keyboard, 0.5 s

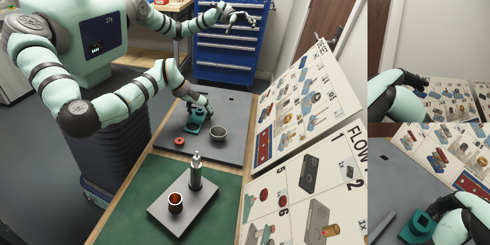R 50 464 611, 6 98 17, 94 0 -35, 49, tips 13 8 105, 18 69 105, 4 69 105. L 209 241 857, -20 39 -90, -83 42 37, 81, tips 13 10 103, 18 -89 104, 3 -89 105. Camera 492, -1 63 77, 100 1 0

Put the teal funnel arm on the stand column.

R> r22 s1 x15
